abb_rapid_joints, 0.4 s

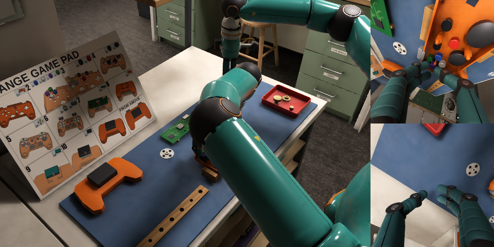R joints 126 64 -93 66 -72 90 79, 629 -285 102, 0 0 -100, -61 79 0, 19, tips 0 -19 146, 12 18 147, -12 17 147. L joints 136 19 -100 74 -80 101 -84, 513 -2 53, 15 53 -84, -92 -23 -31, 5, tips 0 12 146, 12 -12 147, -12 -9 146. Torso joints 380. Base. Camera 147 525 720, 47 -58 -66, -78 -63 0
T_ROB_R: MoveAbsJ [126.3,64.1,-93.0,65.6,-71.5,90.3,79.5], vmax, fine, tool0;
T_ROB_R: g_MoveTo 19.1;
T_ROB_R: Set_thumb [0.0,-18.7,146.0];
T_ROB_R: Set_index [11.5,17.8,147.2];
T_ROB_R: Set_middle [-11.5,17.4,146.6];
T_ROB_L: MoveAbsJ [136.4,19.2,-100.3,74.1,-79.8,101.2,-83.9], vmax, fine, tool0;
T_ROB_L: g_MoveTo 4.9;
T_ROB_L: Set_thumb [0.0,11.5,145.8];
T_ROB_L: Set_index [11.5,-11.9,147.0];
T_ROB_L: Set_middle [-11.5,-9.1,145.5];
Set_torso [380.1];
Set_base [0.0,0.0,0.0];

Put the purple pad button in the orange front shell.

T_ROB_R: MoveAbsJ [126.3,64.1,-93.0,65.6,-71.5,90.3,79.4], vmax, fine, tool0;
T_ROB_R: g_MoveTo 19.7;
T_ROB_R: Set_thumb [0.0,-18.7,145.9];
T_ROB_R: Set_index [11.5,17.9,147.1];
T_ROB_R: Set_middle [-11.5,17.5,146.5];
T_ROB_L: MoveAbsJ [136.2,18.9,-100.4,73.9,-79.9,101.0,-83.8], vmax, fine, tool0;
T_ROB_L: g_MoveTo 0.0;
T_ROB_L: Set_thumb [0.0,9.0,145.0];
T_ROB_L: Set_index [11.5,-7.0,145.0];
T_ROB_L: Set_middle [-11.5,-9.2,145.5];
Set_base [0.0,-0.1,0.0];
